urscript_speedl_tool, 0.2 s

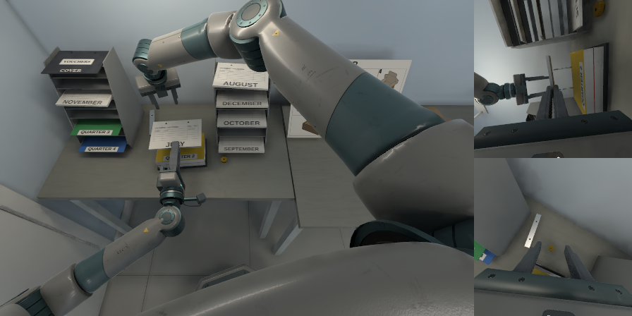R -271 573 641, -14 93 35, 93 -1 37, 61. L -206 591 445, -10 0 100, 0 100 0, 6. Base. Camera 715, 0 83 56, 100 0 0

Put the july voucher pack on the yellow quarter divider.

speedl(in_tool([0.000, 0.000, 0.000, 0.00, 0.00, 0.00]), a=5) # right
rq_move(134) # right
speedl(in_tool([0.001, 0.023, -0.001, 0.00, 0.00, 0.00]), a=5) # left
rq_move(255) # left
set_base([0.000, 0.000, 0.00])
